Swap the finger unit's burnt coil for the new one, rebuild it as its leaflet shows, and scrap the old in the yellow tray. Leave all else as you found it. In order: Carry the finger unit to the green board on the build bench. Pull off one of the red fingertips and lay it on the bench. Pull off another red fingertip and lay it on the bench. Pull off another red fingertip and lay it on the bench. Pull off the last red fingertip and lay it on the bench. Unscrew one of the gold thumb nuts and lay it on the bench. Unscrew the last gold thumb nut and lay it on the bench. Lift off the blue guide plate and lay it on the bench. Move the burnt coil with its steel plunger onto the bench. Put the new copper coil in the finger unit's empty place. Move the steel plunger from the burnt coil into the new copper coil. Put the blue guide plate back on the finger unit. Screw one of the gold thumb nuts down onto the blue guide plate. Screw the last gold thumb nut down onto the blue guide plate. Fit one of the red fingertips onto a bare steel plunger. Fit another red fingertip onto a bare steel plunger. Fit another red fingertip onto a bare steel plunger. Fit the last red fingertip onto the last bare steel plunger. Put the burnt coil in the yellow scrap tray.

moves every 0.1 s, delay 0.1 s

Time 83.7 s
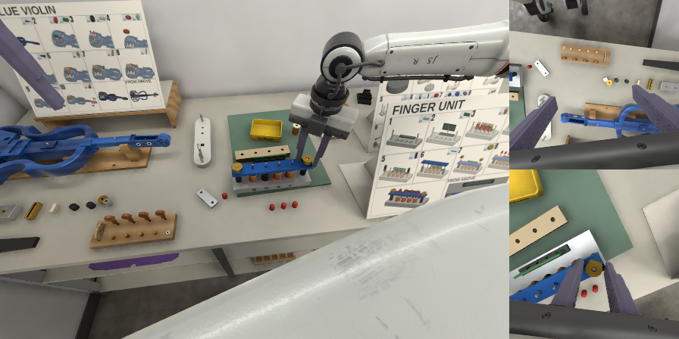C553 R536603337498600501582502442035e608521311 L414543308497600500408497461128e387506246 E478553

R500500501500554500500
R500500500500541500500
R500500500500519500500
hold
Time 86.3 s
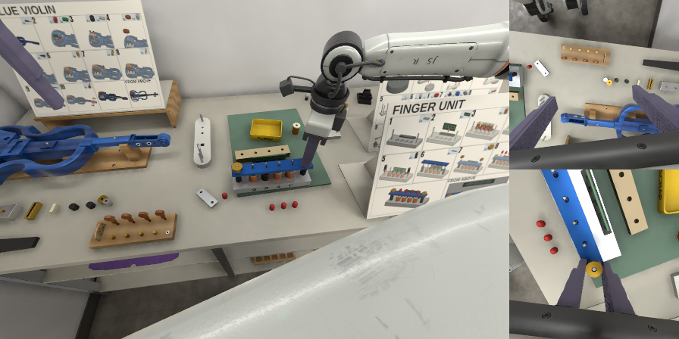C553 R539603335500600498530502595026e608522311 L414543308497600500408497461128e387506246 E478553

R500499500500447500500
R500499500500447500500
R500499500500447500500e500500500
R500499500500446500500
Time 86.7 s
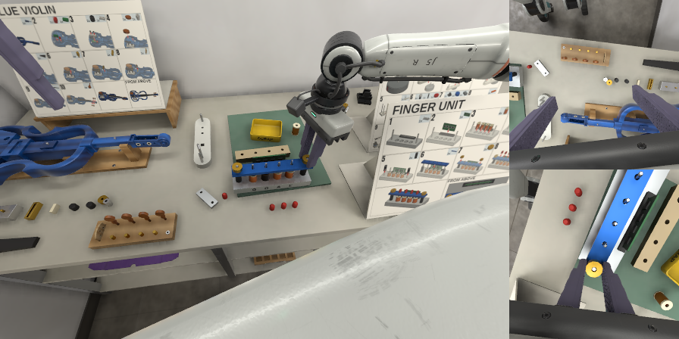C553 R540603337501600499452502588026e608523311 L414543308497600500408497461128e387506246 E478553

R500499500500446500500
R500499500500447500500e499497500
R500499500500447500500
R500499500500447500500
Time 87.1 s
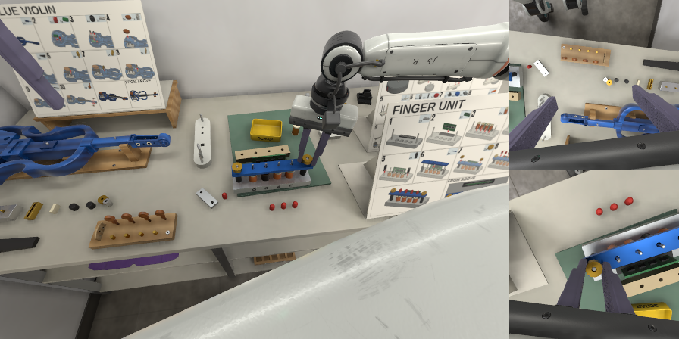C553 R540603338502600500403502525026e608522311 L414543308497600500408497461128e387506246 E478553

R500499500500447500500
R500499499500447500500
R500500500500447500500e500499500
R500499500500458500500
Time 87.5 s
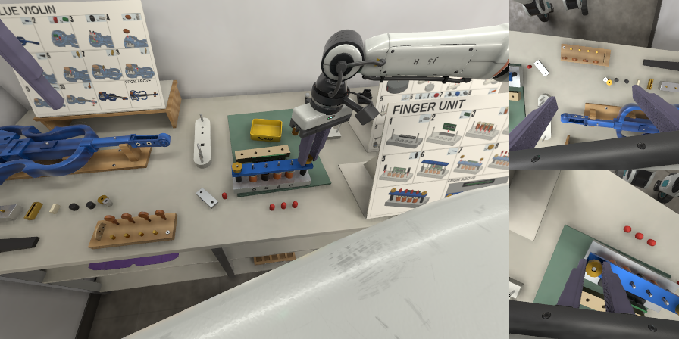C553 R539602339501600501415502448026e608523311 L414543308497600500408497461128e387506246 E478553

R500497500500480500500
hold
hold
hold
R500492500
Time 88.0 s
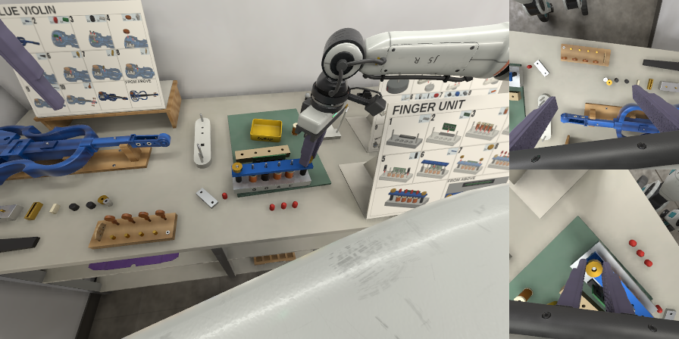C553 R538602339501600502432502426026e608523311 L414543308497600500408497461128e387506246 E478553

R500485498
R502484491500499500500
R506488482
R510500470
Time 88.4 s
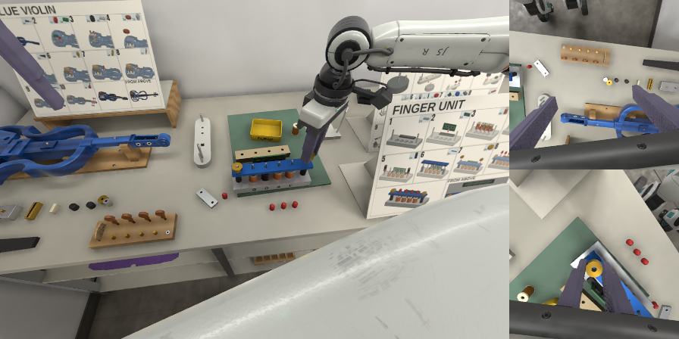C553 R539597338500600502433502426026e609522310 L414543308497600500408497461128e387506246 E478553

R512514463500499500500
R512527464
R509536470
R506543479e503511497
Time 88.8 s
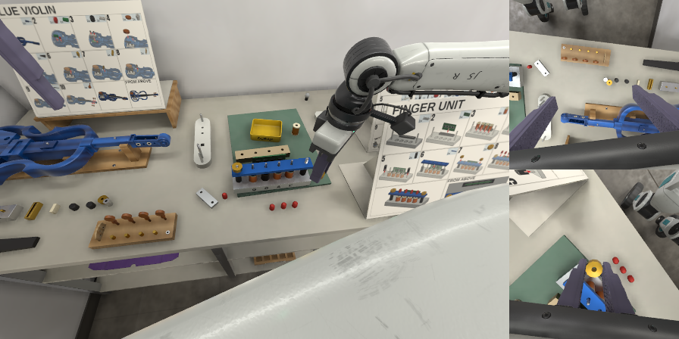C553 R543602324500600503434502425026e616525304 L414543308497600500408497461128e387506246 E478553

R504544487499499500500e498510502
R502537494e497507504
R501529498e495507505
R500518500
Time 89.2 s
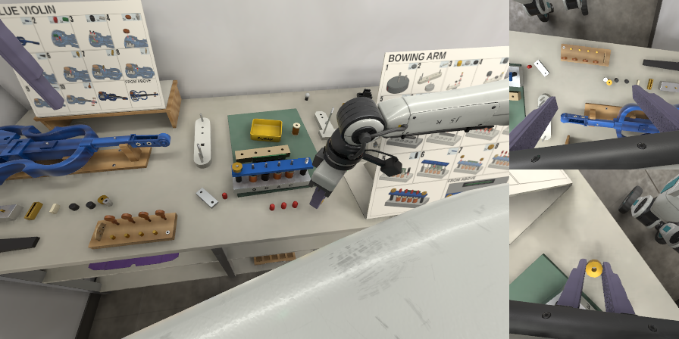C553 R545620317501600501434501425026e616530304 L414543308497600500408497461128e387506246 E478553

R500510501501500500514
R500504501
R500501500500500500500
hold
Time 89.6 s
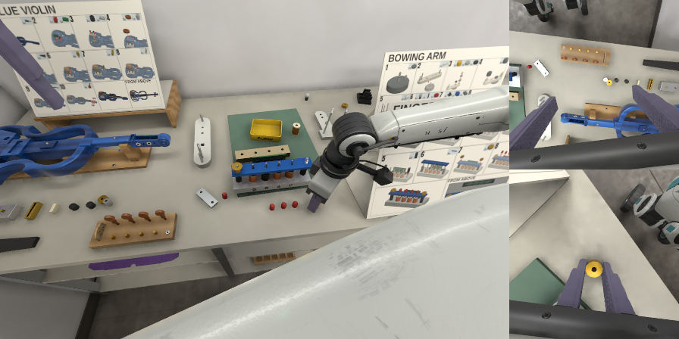C553 R545625317501600502434502425026e615531305 L414543308497600500408497461128e387506246 E478553

hold
hold
R500490500
R499480500500502500500
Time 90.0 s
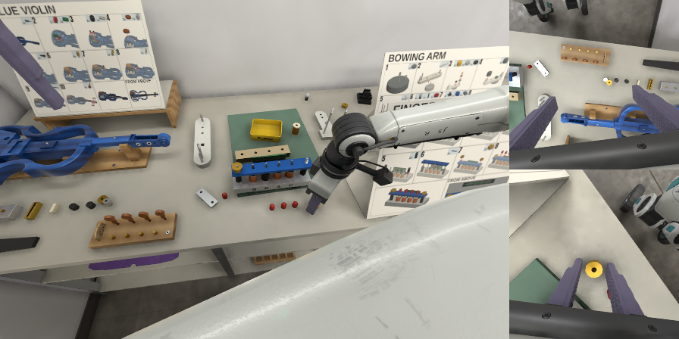C553 R545625317501600502434502425040e615531305 L414543308497600500408497461128e387506246 E478553

R496473501500513500500
R492469502500526500500
R487469504500539500500
R482472505499547500500e485487513
